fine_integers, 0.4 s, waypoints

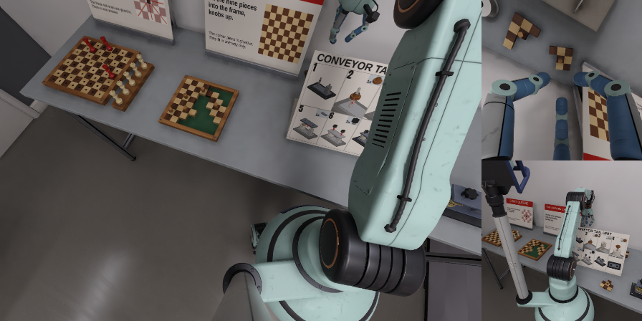R 606 -166 224, -1 1 -100, 43 90 1, 37, tips 0 -27 147, 23 13 147, -23 13 146. Base. Head -5 69. Camera 24 205 695, 36 -3 -93, -9 -100 0
60627,-16574,22436,-6927,-30541,-126,3711,0,-2652,14696,2295,1331,14695,-2306,1330,14618,0,0,0,-888,11998

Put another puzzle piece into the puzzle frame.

63441,-16814,6067,-6962,-30593,-74,3716,0,-2651,14700,2283,1332,14700,-2310,1343,14613,24,14,-6,-890,11991
